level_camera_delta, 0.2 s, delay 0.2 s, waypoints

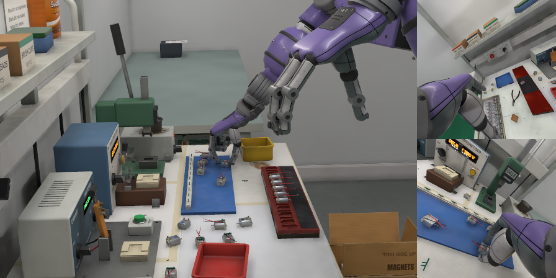R 30 542 1637, 0 100 0, -98 0 20, 12, tips 15 28 125, 15 66 125, 6 44 74, -10 41 66. L 133 200 766, 0 100 0, 95 0 32, 96, tips 15 12 123, 21 -106 124, 4 -106 125, -13 -107 122. Base. Camera 570, -1 28 96, 100 3 0

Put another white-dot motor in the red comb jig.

R500504500500501500499t500500500i500499501m500500500r500500500 L501501500500500500500 B500500500
